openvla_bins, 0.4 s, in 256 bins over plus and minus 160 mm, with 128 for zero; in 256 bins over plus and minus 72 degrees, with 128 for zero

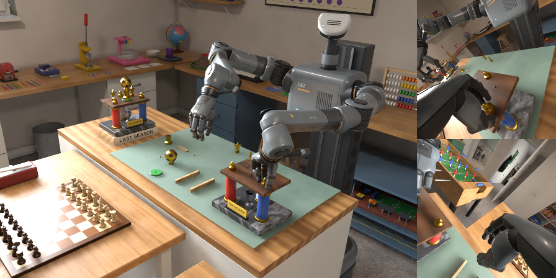R -16 -17 1391, -2 91 41, -54 33 -78, 30, tips 17 24 124, 26 70 124, 6 70 124, -13 40 67. L 181 137 1237, -3 90 43, 20 43 -88, 30, tips 17 -23 123, 26 -70 124, 6 -70 125, -13 -40 66. Base. Camera 799, 2 -91 -40

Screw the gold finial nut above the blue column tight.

128 128 128 128 128 128 78 128 128 128 128 128 128 128 128 128 128 128 128 127 129 127 129 78 106 81 128 128 128 128 128 128 128 128 128 128 128 128 128 128 128
